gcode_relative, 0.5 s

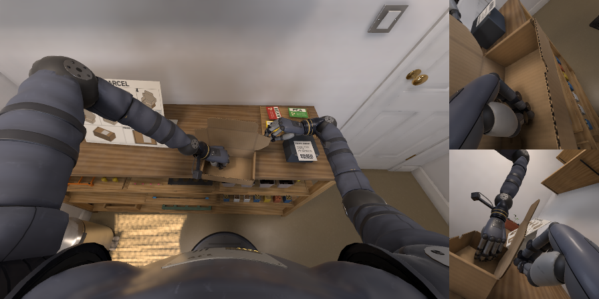R 516 -179 950, -9 71 -70, 7 70 71, 0, tips 14 48 122, 22 50 125, 5 50 125, -12 51 122, -27 53 109. L 453 20 837, 9 1 -100, -17 99 0, 0, tips 13 -49 121, 21 -46 124, 5 -52 125, -13 -51 122, -28 -53 109. Base. Head 0 56. Camera 119 -1 1466, 56 0 -83, 0 -100 0

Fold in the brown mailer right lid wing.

T1 G91 G1 X-12.2 Y3.6 Z-0.5 A0.0 B-1.4 C0.0 S0.2
T1 M100 (thumb) 0.5 3.5 -3.2
T1 M100 (index) 0.1 -2.3 -1.2
T1 M100 (middle) -0.3 -2.5 -1.6
